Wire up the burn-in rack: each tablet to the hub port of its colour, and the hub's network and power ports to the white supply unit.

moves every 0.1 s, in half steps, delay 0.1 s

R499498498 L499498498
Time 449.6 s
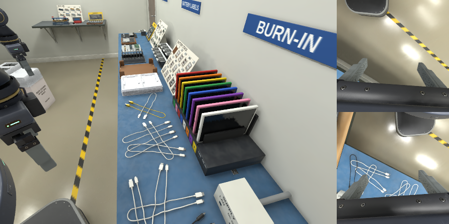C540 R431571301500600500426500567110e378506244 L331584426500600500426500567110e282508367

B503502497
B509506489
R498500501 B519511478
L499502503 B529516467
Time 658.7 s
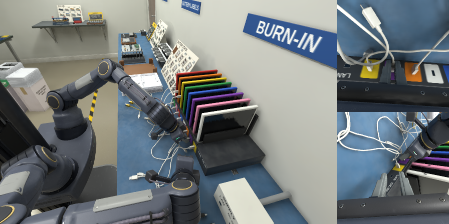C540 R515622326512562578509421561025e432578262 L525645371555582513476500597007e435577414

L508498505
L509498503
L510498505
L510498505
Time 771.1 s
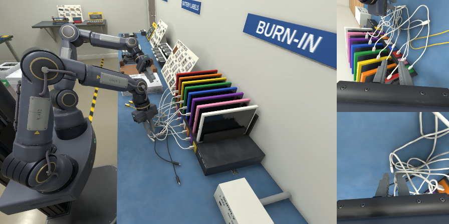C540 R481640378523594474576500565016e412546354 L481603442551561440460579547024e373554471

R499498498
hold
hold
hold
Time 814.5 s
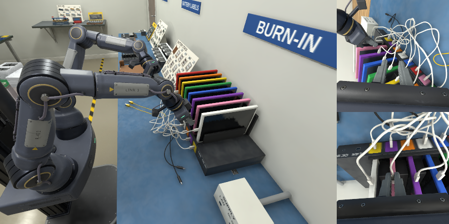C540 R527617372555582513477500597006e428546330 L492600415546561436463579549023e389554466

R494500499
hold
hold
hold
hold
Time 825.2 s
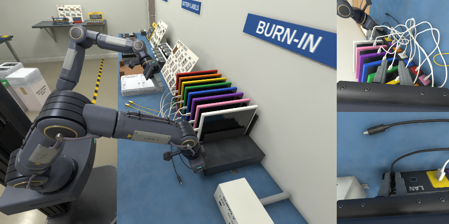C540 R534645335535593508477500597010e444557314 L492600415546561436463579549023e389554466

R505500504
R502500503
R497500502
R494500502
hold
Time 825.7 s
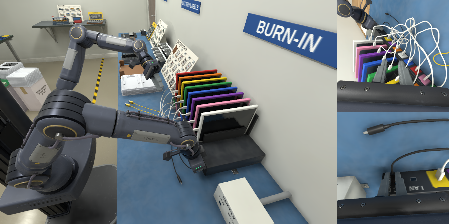C540 R534645335536593508477500597010e443557314 L493600415546562436463579549023e389554466

hold
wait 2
R497500502500500500514
R497500502500500500509
hold
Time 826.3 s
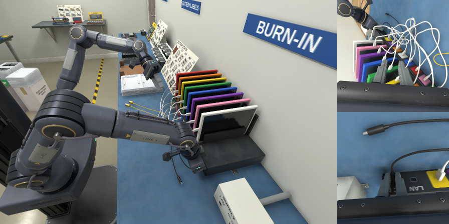C540 R534645335537592508477500597010e443556314 L493600415546562436463579549023e388554466

hold
R497496499
R493482497
R488466496
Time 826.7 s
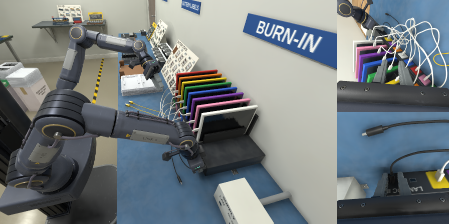C540 R533645335537593508477500597019e443556314 L493600415546562436463579549023e388554466

R482460495
R480464494
R480474494500506500500
R482482495500512500500
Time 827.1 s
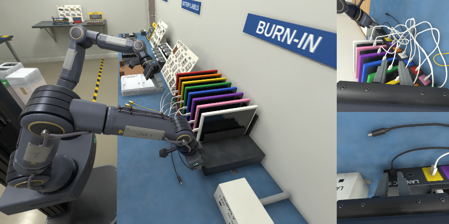C540 R530638334537592508477500597019e438553313 L493600415546561436463579549023e388554466

R483486496501518502500
R482488495501524502500
R481490496500528500500
R481492496499532498500
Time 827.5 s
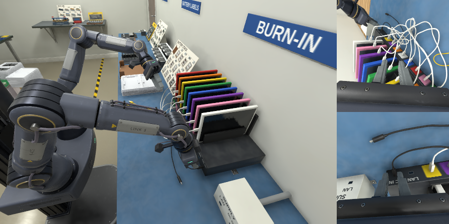C540 R527634333537593503493500600019e434549315 L493600415546562436463579549023e388554466

R481492496500536500500
R482494495500538500500
R482496495500538500500
R483496496500536500500
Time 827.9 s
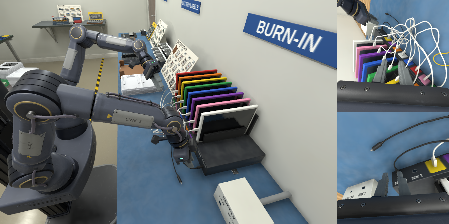C540 R523633332537593494516500599019e431547319 L493600415546562436463579549023e388554466

R483498496498532501500
R482500497498530501500
R482500497500530500500
R481502496500532500500
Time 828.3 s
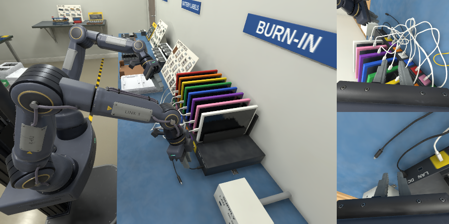C540 R520633331534593485540500592019e430546325 L493600415546562436463579549023e388554466

R481504496500532500500
R482506497500532500500
R482506497500532500500
R482506497500532500500
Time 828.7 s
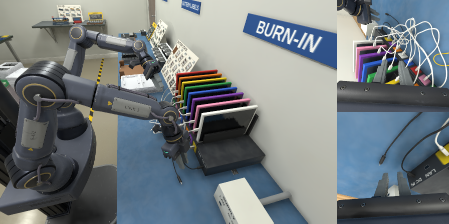C540 R516634331530593477560500580019e429546330 L493600415546562436463579549023e388554466

R484506498500530500500
R484506498500530500500
R487508499500528500500
R487510499500524500500
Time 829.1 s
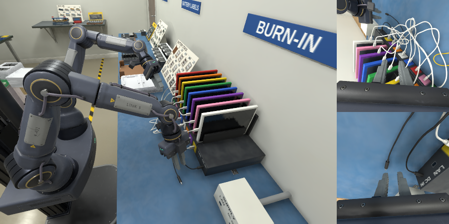C540 R513636330523593470579500561019e430548336 L493600415546561436463579549023e388554466

R490510499500522500500
R492510498500520500500
R495512496500518500500
R497514495500516500500
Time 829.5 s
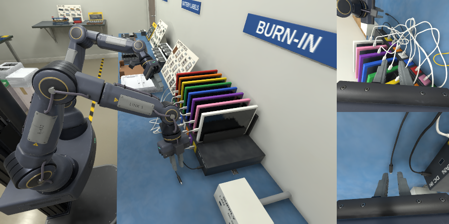C540 R511638331518593467587500549019e431549339 L493600415546561436463579549023e388554466

R498512494500514500500
R500508496500510500500
R498504497
hold
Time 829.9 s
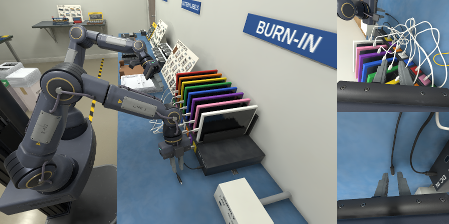C540 R511641330515593465592500540019e433551341 L493600415546561436463579549023e388554466

hold
hold
R500512493502502499500
R503526486
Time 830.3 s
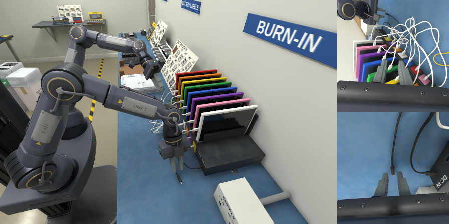C540 R511641330515593465592500540019e433551341 L493600415546561436463579549023e388554466

R505534482
R505530485
R502522489
R499514491
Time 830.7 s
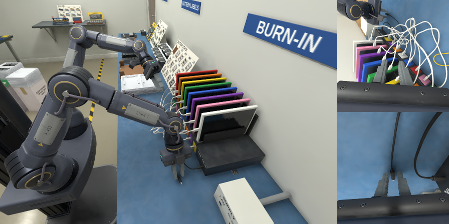C540 R512648326515593466592500539019e436553341 L493600415546561436463579549023e388554466

R498508494
R500504496
hold
hold
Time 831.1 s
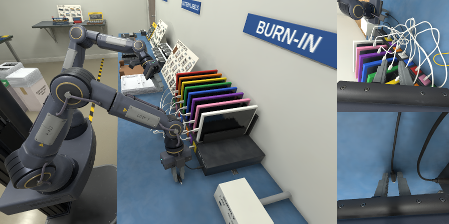C540 R513650325515593466592500539019e437554341 L493600415546561436463579549023e388554466

R498498501500500500492
hold
hold
R499500498500500500494
R499500498500500500496
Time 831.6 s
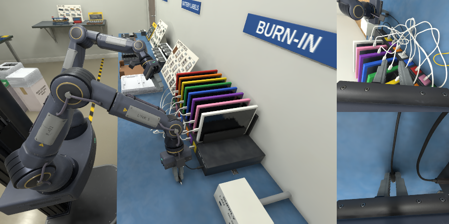C540 R513650325515593466592500539011e437554341 L493600415546561436463579549023e388554466

hold
R499500498500500500496
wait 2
R500494493
R503486486
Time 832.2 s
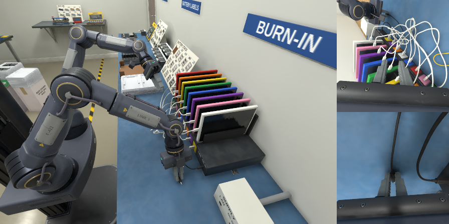C540 R513650325514593466592500539010e437554341 L493600415546561436463579549023e388554466

R506480480501502497500
R508480476
R509482473500498500500
R508484471500492500500
